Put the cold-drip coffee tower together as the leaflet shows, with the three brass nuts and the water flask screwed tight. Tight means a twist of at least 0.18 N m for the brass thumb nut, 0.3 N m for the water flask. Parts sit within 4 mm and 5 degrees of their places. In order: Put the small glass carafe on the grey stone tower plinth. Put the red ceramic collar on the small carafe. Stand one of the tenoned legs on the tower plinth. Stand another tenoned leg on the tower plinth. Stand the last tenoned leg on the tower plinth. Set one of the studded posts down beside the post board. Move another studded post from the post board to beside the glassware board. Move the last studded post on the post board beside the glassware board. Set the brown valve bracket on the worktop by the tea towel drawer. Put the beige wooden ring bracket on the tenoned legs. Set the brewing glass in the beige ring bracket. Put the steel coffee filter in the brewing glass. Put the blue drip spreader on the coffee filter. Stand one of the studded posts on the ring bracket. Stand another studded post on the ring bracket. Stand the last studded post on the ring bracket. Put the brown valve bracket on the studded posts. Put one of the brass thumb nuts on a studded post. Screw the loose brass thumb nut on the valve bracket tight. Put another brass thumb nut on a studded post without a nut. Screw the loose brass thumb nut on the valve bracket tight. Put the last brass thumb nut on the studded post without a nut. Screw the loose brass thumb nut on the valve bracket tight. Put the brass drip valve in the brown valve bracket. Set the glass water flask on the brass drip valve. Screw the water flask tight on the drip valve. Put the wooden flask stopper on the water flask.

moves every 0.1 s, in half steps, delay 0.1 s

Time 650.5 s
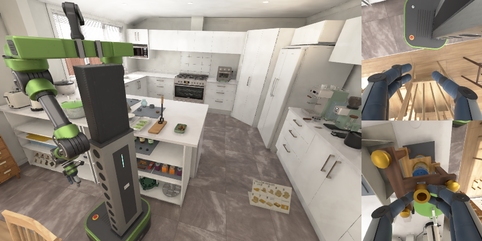C526 R276608650481598506468499405020t500480645i512518645m488515645e331602579 L332708429500600500585500447040t500529645i512472646m488472646e376607395

R500512500500488500500
hold
hold
hold
hold
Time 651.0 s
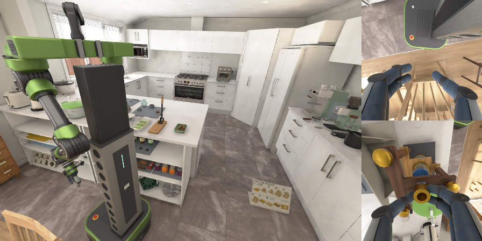C526 R276609650481598505473499404020t500480645i512518645m488515645e331602579 L332708428500600500585500447040t500529645i512472646m488472646e376607395

R501500498
R500488496
R501476498
R501466498
R503460499
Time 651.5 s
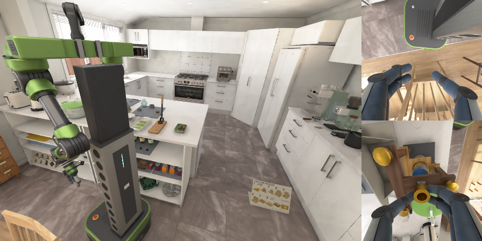C526 R276607650481598504473499404020t500480645i512518646m488515645e331602580 L331708429500600499585500447040t500529645i512472646m488472646e376607395

R504464495
R504472495
R501482496
R500488500
hold
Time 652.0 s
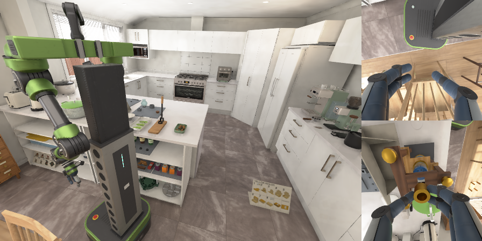C526 R276602650481598504473499404020t500480645i512518646m488515645e329599581 L332708429500600499585500447040t500529645i512472646m488472646e376607395

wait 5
R501498496
hold
hold
R503506497499498497500
R506518496
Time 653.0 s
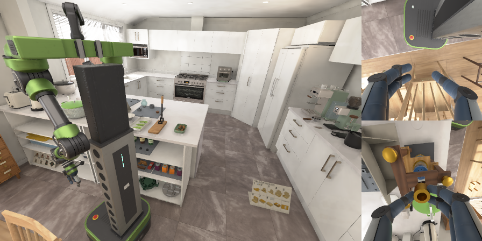C526 R276602651481598504473499404020t500480645i512518646m488515645e329599581 L332708429500600499585500447040t500529645i512472646m488472646e376607395

R506530496
R503536497
R501530496500496500500
R501522496500490500500
R501510496500486500500
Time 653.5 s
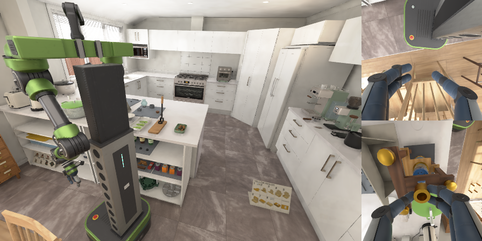C526 R276607650482598503474499403020t500480645i512518646m488515645e331601580 L332708429500600499585500447040t500529645i512472646m488472646e376607395

R501504496500486500500
R501502496500498500500
R501502498500512500500
R501502498500526500500
R501502498500530500500
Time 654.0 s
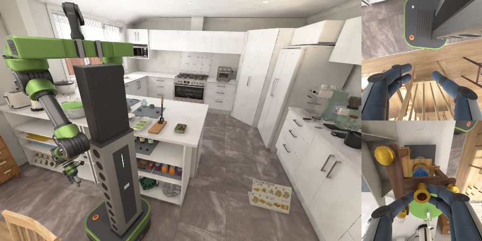C526 R276609650482598502479498402020t500480645i512518645m488515645e332602580 L332708429500600499585500447040t500529645i512472646m488472646e376607395

R501502496500518500500
R501504498500500500500
R501506498500492500500t500529486i500475489
R501508498500490500500
R501508498500494500500
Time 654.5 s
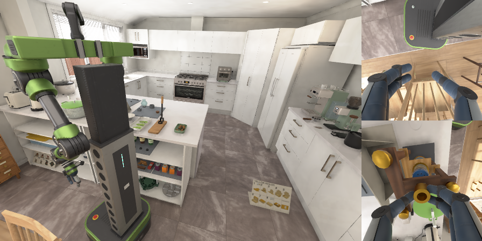C526 R276609650482598504471499404020t500480645i512518645m488515645e331602579 L332708429500600500585500447040t500529645i512472646m488472646e376607395

hold
hold
hold
R501496498
R501484498
R501474498
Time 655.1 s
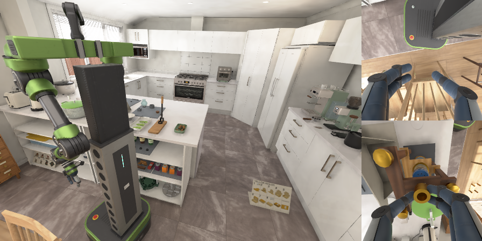C526 R276609650482598504474499403020t500480645i512518645m488515645e331602579 L332708429500600500585500447040t500529645i512472646m488472646e376607395

R501464498
R503460497
R504464495500500500500
R504474495
R503482497
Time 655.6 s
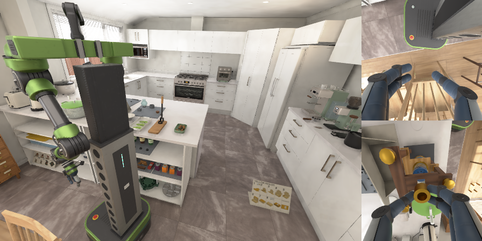C526 R276604650482598503474498404020t500480645i512518646m488515646e330600581 L332708429500600499585500447040t500529645i512472646m488472646e376607395

R501488498
hold
R501494498
hold
hold
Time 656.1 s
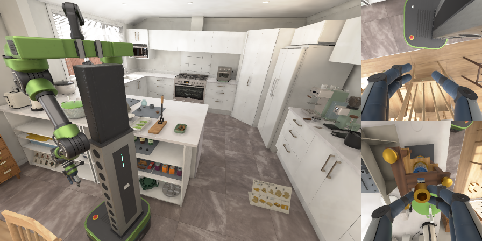C526 R276602650483598503474498404020t500480645i512518646m488515646e329599582 L332708429500600499585500447040t500529645i512472646m488472646e376607395

R498500499498500499500
R494504500
R494514500499502497500
R496522499
R501526498
R501528498500498500500
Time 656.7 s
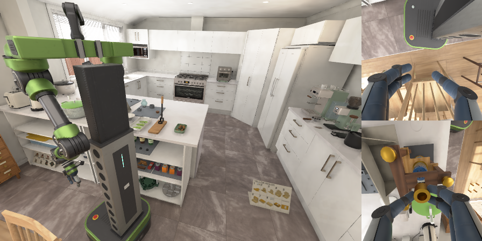C526 R275604651483599502473498404020t500480645i512518646m488515646e329598581 L332708429500600499585500447040t500529645i512472646m488472646e376607395

R501522498500494500500
R501516498500490500500
R501510498500486500500
R501506498500486500500
R501504498500498500500
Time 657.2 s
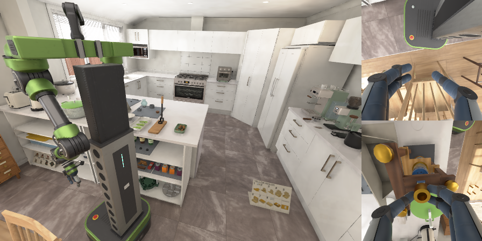C526 R275608651484599502477498403020t500480645i512518646m488515645e330600580 L332708429500600499585500447040t500529645i512472646m488472646e376607395

R501504496500514500500
R501506498500526500500
R501506498500530500500
R501506498500516500500
R501508498500500500500
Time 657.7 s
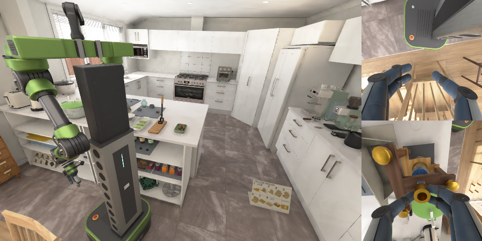C526 R275608651484599503471498404020t500480645i512518646m488515645e329600580 L332708429500600500585500447040t500529645i512472646m488472646e376607395

R501510498500490500500
R501512498500488500500
hold
hold
hold
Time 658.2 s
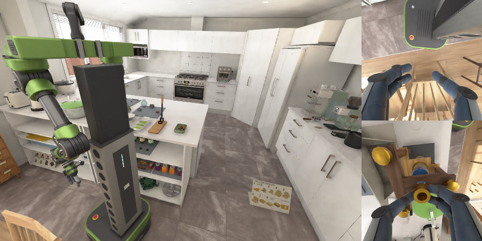C526 R275608650483599503473498404020t500480645i512519646m488515645e330601580 L332708429500600500585500447040t500529645i512472646m488472646e376607395

hold
R498500499
R498488499
R498478499
R501468498
R503462497
